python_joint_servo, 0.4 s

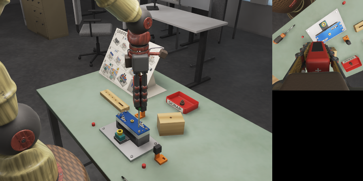R joints 1 -10 31 109 0 50 -143, 458 -10 242, 1 0 -100, 61 79 1, 41. Torso joints 255. Camera -100 -562 735, 60 61 -51, 71 -70 0
arm.servo_j([0.025, -0.179, 0.541, 1.899, -0.001, 0.865, -2.504])
arm.gripper.move(0.041)
torso.move(0.255)

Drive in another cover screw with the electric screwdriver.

arm.servo_j([0.024, -0.174, 0.545, 1.900, -0.007, 0.861, -2.497])
arm.gripper.move(0.031)
